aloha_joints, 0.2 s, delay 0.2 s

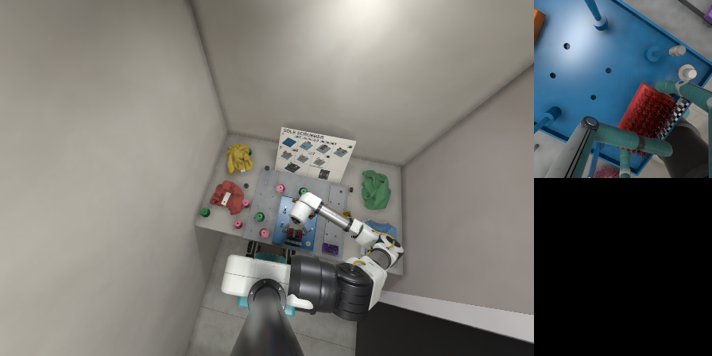R joints 29 42 -66 119 -138 94 70, 276 -108 850, -1 -5 -100, -100 5 1, 96, tips 0 54 154, 50 25 200, -44 29 199. Torso joints 533. Base. Camera 32 2 2034, 40 7 -92, 16 -99 0
[0.503, 0.728, -1.158, 2.072, -2.410, 1.637, 1.218, 0.55, 0.000, 0.054, 0.154, 0.050, 0.025, 0.200, -0.044, 0.029, 0.199, 0.533, 0.000, 0.000, 0.000]

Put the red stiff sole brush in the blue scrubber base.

[0.486, 0.726, -1.168, 2.042, -2.432, 1.599, 1.205, 0.46, 0.000, 0.054, 0.154, 0.038, 0.023, 0.199, -0.034, 0.028, 0.198, 0.533, 0.000, 0.000, 0.000]
